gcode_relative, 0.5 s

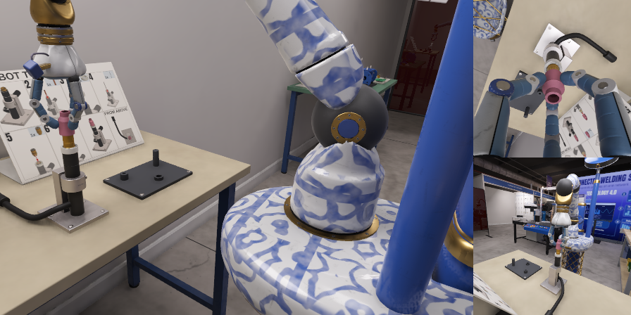R 584 100 228, 0 0 -100, 100 -5 0, 24, tips 0 -18 147, 18 10 146, -19 11 147. Camera -16 543 450, 40 -83 -38, -88 -46 7

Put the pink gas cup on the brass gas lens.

G91 G1 X0.2 Y0.0 Z-12.2 A0.0 B0.0 C0.0 S8.6
